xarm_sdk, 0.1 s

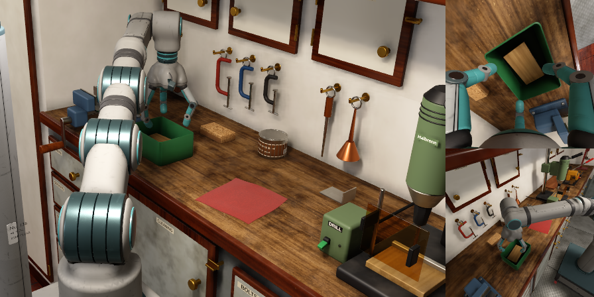R 565 -547 113, 3 -3 -100, 86 52 2, 110, tips 0 -63 179, 54 32 179, -59 34 179. Camera -757 428 758, 67 -62 -41, -66 -75 5
arm.set_servo_cartesian([564.6, -547.2, 113.0, 179.1, 2.2, 121.0])
arm.set_gripper_position(507)
arm.move_thumb(0.0, -63.4, 178.8)
arm.move_index(54.5, 31.7, 178.8)
arm.move_middle(-58.9, 34.0, 178.6)

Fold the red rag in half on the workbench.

arm.set_servo_cartesian([546.6, -546.0, 128.7, 179.7, 0.7, 121.0])
arm.set_gripper_position(484)
arm.move_thumb(0.0, -62.8, 178.7)
arm.move_index(53.6, 30.8, 178.7)
arm.move_middle(-54.0, 31.0, 178.6)
